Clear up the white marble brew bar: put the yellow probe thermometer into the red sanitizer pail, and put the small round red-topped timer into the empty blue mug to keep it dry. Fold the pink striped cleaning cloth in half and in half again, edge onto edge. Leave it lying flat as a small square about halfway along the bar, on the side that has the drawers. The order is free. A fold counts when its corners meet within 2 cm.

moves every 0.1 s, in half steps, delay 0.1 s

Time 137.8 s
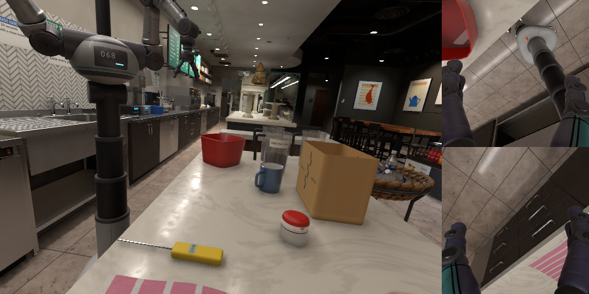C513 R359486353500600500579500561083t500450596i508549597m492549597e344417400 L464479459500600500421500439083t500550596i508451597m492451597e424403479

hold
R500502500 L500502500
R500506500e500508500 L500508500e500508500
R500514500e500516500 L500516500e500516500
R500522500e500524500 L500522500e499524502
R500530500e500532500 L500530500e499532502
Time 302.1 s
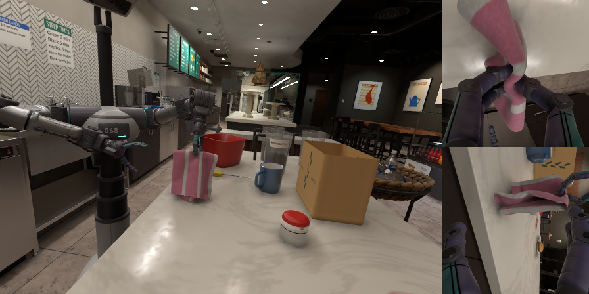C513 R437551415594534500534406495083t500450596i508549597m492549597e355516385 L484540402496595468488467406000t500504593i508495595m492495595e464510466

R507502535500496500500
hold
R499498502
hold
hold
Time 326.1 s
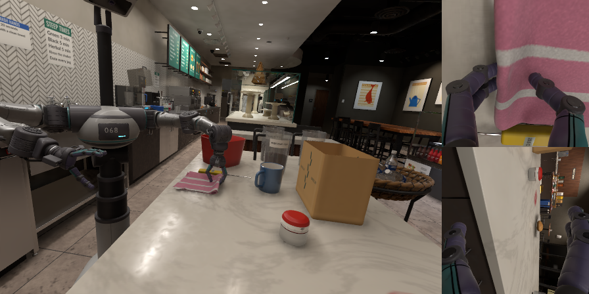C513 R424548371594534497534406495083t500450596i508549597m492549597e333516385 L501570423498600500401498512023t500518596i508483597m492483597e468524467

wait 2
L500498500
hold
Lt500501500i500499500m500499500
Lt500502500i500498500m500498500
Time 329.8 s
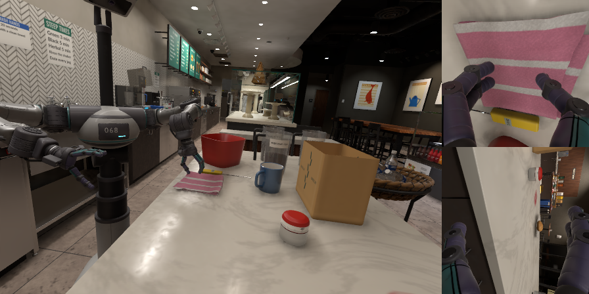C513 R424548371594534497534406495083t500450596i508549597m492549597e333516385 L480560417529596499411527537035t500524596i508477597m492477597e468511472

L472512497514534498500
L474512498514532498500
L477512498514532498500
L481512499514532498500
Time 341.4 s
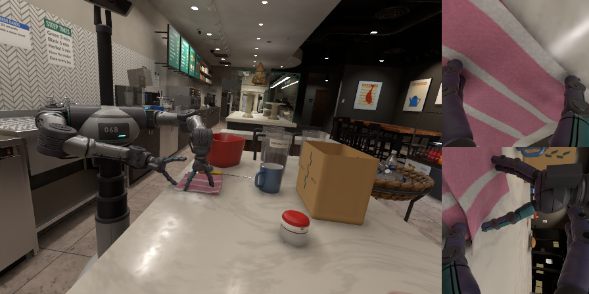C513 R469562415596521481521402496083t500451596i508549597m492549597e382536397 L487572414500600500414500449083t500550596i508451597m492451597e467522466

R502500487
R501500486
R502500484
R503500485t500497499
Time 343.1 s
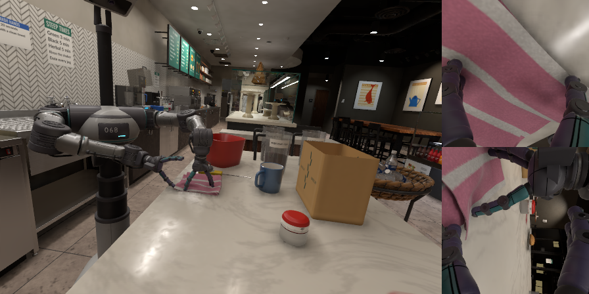C513 R466559410596521481521402496083t500446594i508549597m492549597e378534393 L487572414500600500414500449083t500550596i508451597m492451597e467522465

R460496510t500504502 L500486500
R459500509 L500472500
R462502507 L500462500m500499500
R468500506e478506489 L499462502t500501500i500499500m500499500
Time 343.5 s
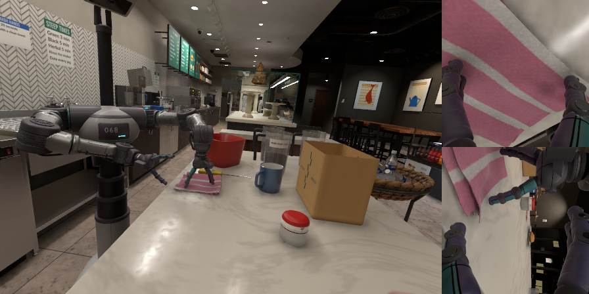C513 R458559412596521481521402496083t500450596i508549597m492549597e373533390 L487567414500600500414500449083t500549596i508451597m492451597e467520466

R482500504 L497476500
hold
L500498500
hold
L500500500
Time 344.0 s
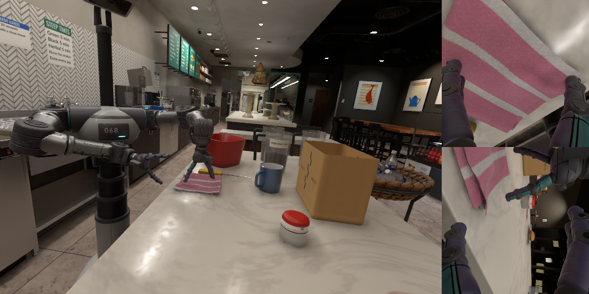C513 R455559412596521481521402496083t500450596i508549597m492549597e371534389 L487565414500600500414500449083t500550596i508450597m492450597e467519466

hold
R500500500
R500502500
hold
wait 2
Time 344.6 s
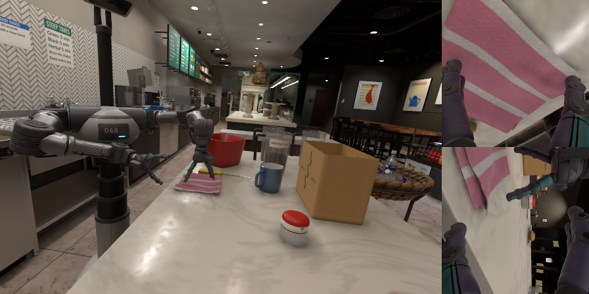C513 R455559412596521481521402496083t500450596i508549597m492549597e371534389 L487565414500600500414500449083t500550596i508450597m492450597e467519466

R487496488500504500500 L500498507500508500500t500497501i500503501m500503501
R473492476500510500500 L499498514500518500500t500491503i500507502m500507502
R460488463500516497500 L499498522500526500500t500497500i500503500m500503500
R453486456500518497500 L498498526500530500500t500493502i500505501m500505501
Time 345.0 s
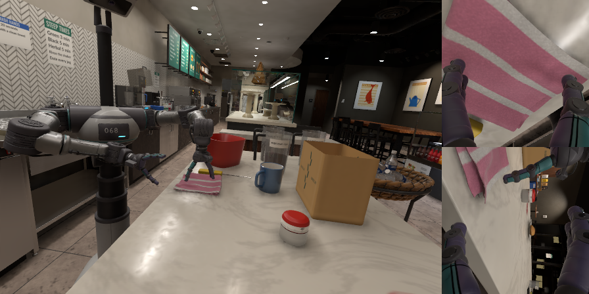C513 R452558409595521476520402495083t500450596i508549597m492549597e369533388 L486564416500600500410500457081t500546598i508454598m492454598e468519467

R450486453500520497500e452498485 L500498527500532500500t500503498i500497498m500497498
R448486452498520499500e452496487 L500498527500534500500t500500499i500500499m500501499
R449486451498520499500e451496489 L499498529500534500500t500499500i500501500m500501500
R453486453500520497500 L498498530500534500500t500488502i500509502m500509502
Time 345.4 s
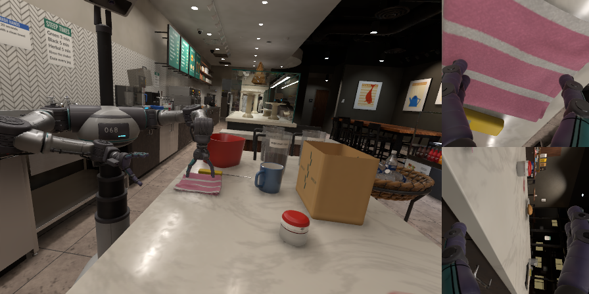C513 R440555397590519461517402493083t500450596i508549597m492549597e357532384 L486564422500600500402500483078t500545597i508455597m492456597e472517476

R458486459500518497500 L499500529500534500500t500499499i500501499m500501499
R468490469498514499500 L500504527499534502500t500499498i500502499m500502499
R482494484500508500500 L499510522499530502500i500500499
R494498495 L501514516500524500500t500496500i500503500m500503500
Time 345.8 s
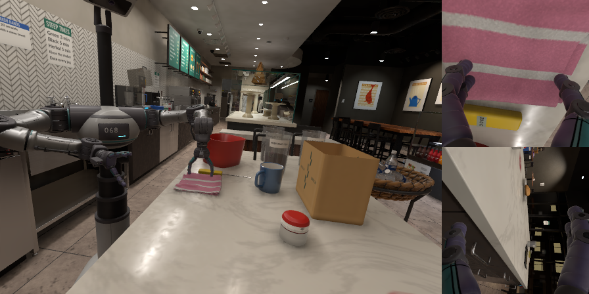C513 R433553390586518452515402491083t500450596i508549597m492549597e350531383 L486565428500600499400500507071t500541596i508459597m492459597e474517482

L500522510t500501500i500500499m500500499
L499526504500504500500t500495501i500503501m500504501
L499528502t500502500i500499500m500499500
L499524502m500499500
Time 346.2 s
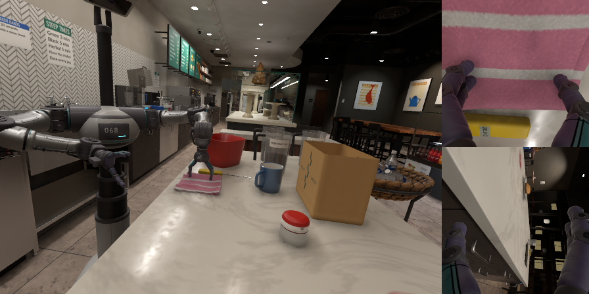C513 R433553390586518452515402491083t500450596i508549597m492549597e350531383 L486570429500600500401500513066t500538597i508461598m492461597e475519483

L500514500i500499499
Lt500501499
Lt500501499
hold
L500502500500498500500
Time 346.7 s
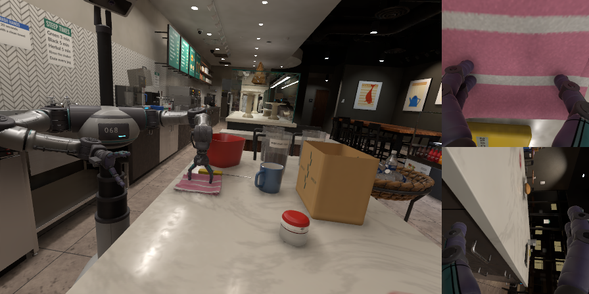C513 R433553390586518452515402491083t500450596i508549597m492549597e350531383 L486572429500600500401500513069t500540596i508460597m492461597e475520483

L499500492498492499500t500501500
L496500482496484499500i500499500m500498499
L494500474494474498500
L494500468493468500500t500501500
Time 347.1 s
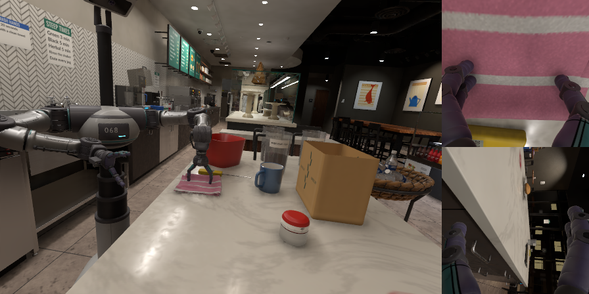C513 R433553390586518452515402491083t500450596i508549597m492549597e350531383 L485572426501600497400501501070t500541596i508460597m492460597e474520481

L492500467493466500500m500499500
L493500465491464499500
L494500468492464497500m500501500
L492500470492466497500
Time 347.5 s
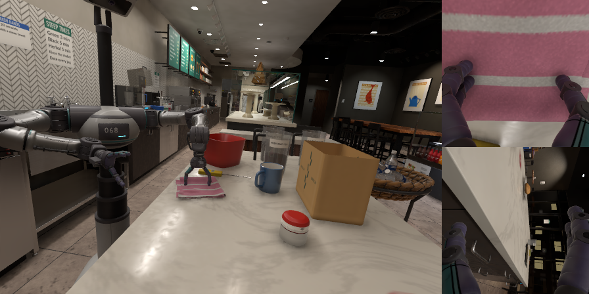C513 R433553390586518452515402491083t500450596i508549597m492549597e350531383 L484572419503600492403501476071t500542596i508459597m492459596e472520476

L493500472491466496500
L493500475491466496500
L494500478492466494500
L494500478492466494500
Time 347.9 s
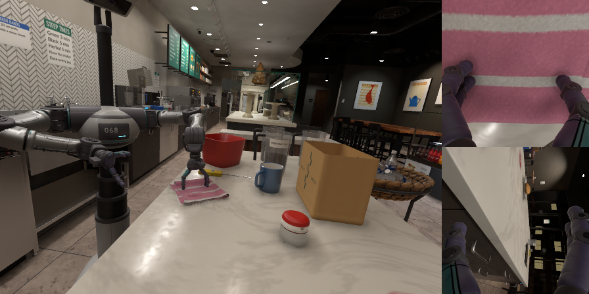C513 R433553390586518452515402491083t500450596i508549597m492549597e350531383 L483572414508599488411501455071t500542596i508459597m492460596e471520473

L494500478492466494500t500499500
L494500478493466492500
L494500478493466492500
L494500478493466492500
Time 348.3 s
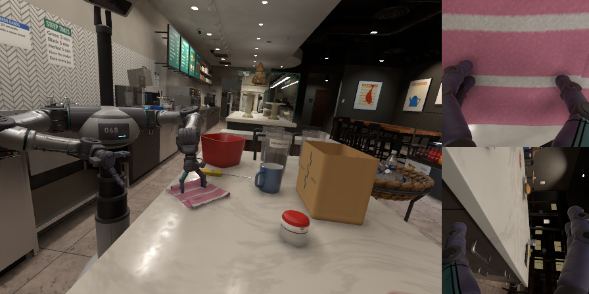C513 R433553390586518452515402491083t500450596i508549597m492549597e350531383 L482572408517597485427502432070t500541596i508459597m492460596e469519469

L494500478494466491500
L494500478494466491500
L494500478494466491500
L494500478496468492500
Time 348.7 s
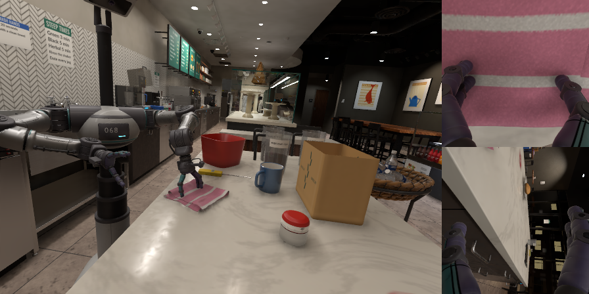C513 R433553390586518452515402491083t500450596i508549597m492549597e350531383 L481572403527595486447503415070t500541596i508459597m492460596e465519463

L492500477497466490500
L492500477497466490500
L492500477497466490500
L494502478498468489500
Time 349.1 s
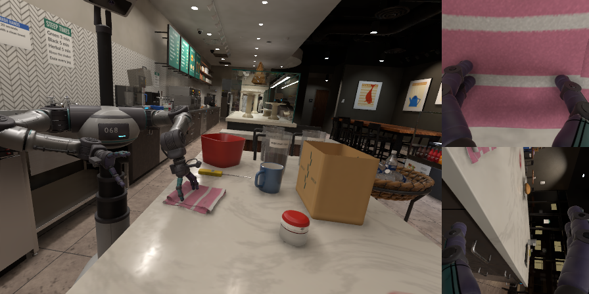C513 R433553390586518452515402491083t500450596i508549597m492549597e350531383 L480572399534594491466504406070t500541596i508459597m492460596e460519458

L494500481499472492500t500500501
L495498486499478494500
L498484493500488497500
L500468500500496497500
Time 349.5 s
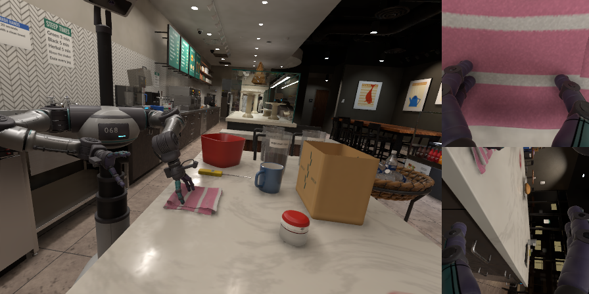C513 R433553390586518452515402491083t500450596i508549597m492549597e350531383 L479571396540591498485504401070t500541597i508459597m492460596e453522451

L502458514500500497500
L504460532499500494500t500499499i500501500
L504470560497500490500
L503480581495502489500m500501500e561454576
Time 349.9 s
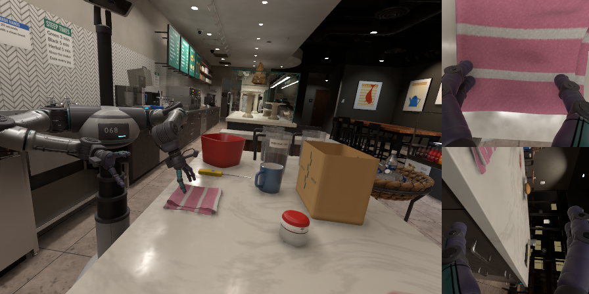C513 R433553390586518452515402491083t500450596i508549597m492549597e350531383 L479563400544590497486504401069t500540596i508460597m492460596e456516454

L504486592497502488500i500501500
L503490594497502488500t500499500i500501500
L503492594497502488500
L503490594497502488500i500501500m500501500
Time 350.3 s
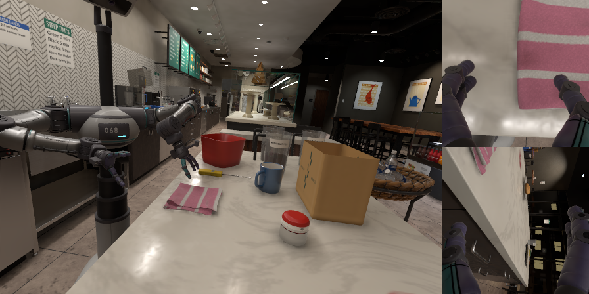C513 R433553390586518452515402491083t500450596i508549597m492549597e350531383 L480560422553585493485502401068t500539596i508461597m492461596e468506476

L504490592498502486500i500501500
L504492592498502486500i500502500m500502500
L504492592497502488500t500496501i500504501m500505501
L504490590497502488500t500499500i500501500m500501500
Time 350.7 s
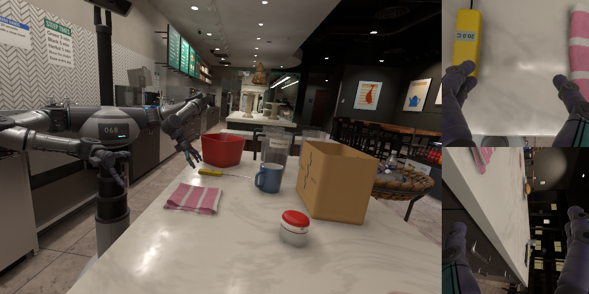C513 R433553390586518452515402491083t500450596i508549597m492549597e350531383 L481558442561579490483501401065t500539596i508462597m492463596e472504494

L503492577497502488500
L502494558497500490500m500499500
L501496533
hold
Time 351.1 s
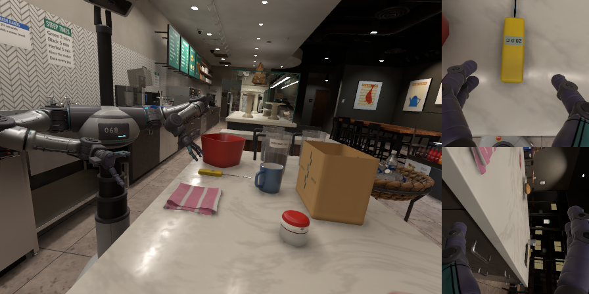C513 R433553390586518452515402491083t500450596i508549597m492549597e350531383 L481557454566574488483500402064t500538596i508463597m492463596e473507508

hold
L500500500
R504498501 Lt500499500i500501500m500501500
R521498505 L503508500
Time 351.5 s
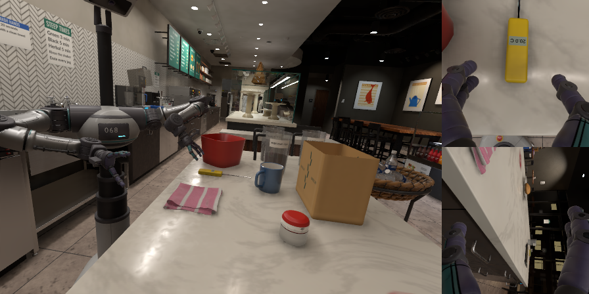C513 R433553390586518452515402491083t500450596i508549597m492549597e350531383 L481557454566574488483500401064t500538596i508463597m492463597e473507508

R540498510 L507518498t500498500i500502500m500502500
R562500513 L511528495500498500500t500496501i500503501m500503501
R577498517498500499500 L512532494500496500500t500489501i500509501m500509501
R583498519e578510525 L512534494t500499500i500503500m500503500
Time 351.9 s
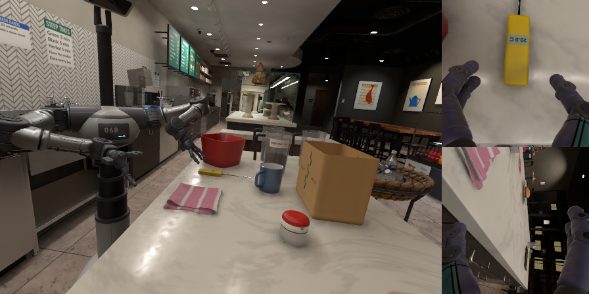C513 R446553393586517452515401492083t500450596i508549597m492549597e363530386 L483562453566574490484500401057t500534597i508466597m492466597e474509505

R583498519e575512530 L509532494500498500500t500498500i500503500m500503500
R582498520 L508532496t500487498i500511499m500511499
R582498520 L504530498t500501500i500501500m500501500
R583498519500500497500 L503524500t500501500i500501500m500501500
